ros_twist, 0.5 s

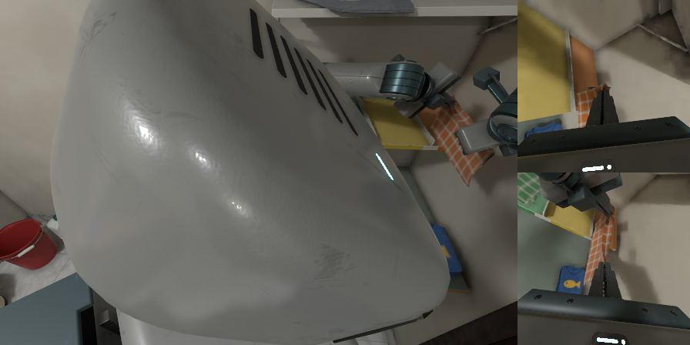R 679 6 498, 73 20 -65, 64 -55 54, 3. L 796 153 494, 90 -9 -42, 37 -31 87, 3. Base. Camera 42 -92 834, 36 61 -71, 85 -53 -3

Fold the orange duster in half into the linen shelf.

right_twist: {linear: {x: 0.117, y: -0.003, z: 0.003}, angular: {x: -0.14, y: -0.14, z: 0.10}}
right_gripper: {position: 0.002}
left_twist: {linear: {x: 0.109, y: 0.005, z: 0.006}, angular: {x: -0.04, y: -0.03, z: 0.10}}
left_gripper: {position: 0.001}
cmd_vel: {linear: {x: 0.000, y: 0.000}, angular: {z: 0.000}}
